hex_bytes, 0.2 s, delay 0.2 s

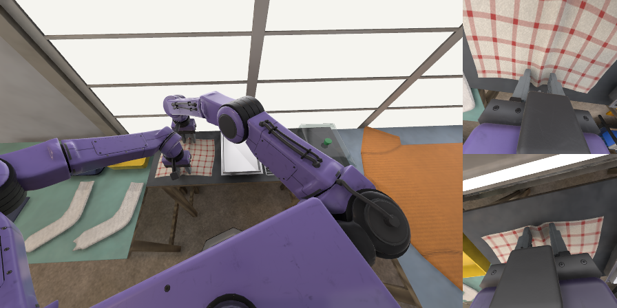R -208 601 470, 0 100 1, 100 0 3, 38. L -206 601 302, 0 100 0, 100 0 3, 38. Camera 614, 0 84 54, 100 0 0

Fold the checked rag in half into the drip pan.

8018008008007EE800A6C8007F77F3800800800A75
